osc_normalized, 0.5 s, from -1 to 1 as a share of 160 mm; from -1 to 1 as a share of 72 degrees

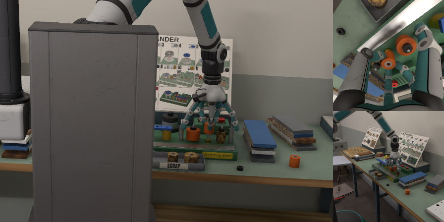R 468 -389 66, 1 -2 -100, 99 -13 1, 29, tips 0 -23 146, 89 -29 145, 13 18 146, -12 17 145, -89 -29 145. Base. Camera -1178 -19 646, 94 -12 -31, -11 -99 5

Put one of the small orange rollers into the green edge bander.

[0.002, -0.001, -0.161, 0.000, 0.000, 0.000, 0.83, 0.000, 0.000, 0.000, 0.000, 0.000, 0.000, 0.000, 0.000, 0.000, 0.000, 0.000, 0.000, 0.000, 0.000, 0.000, 0.000, 0.000, 0.000]
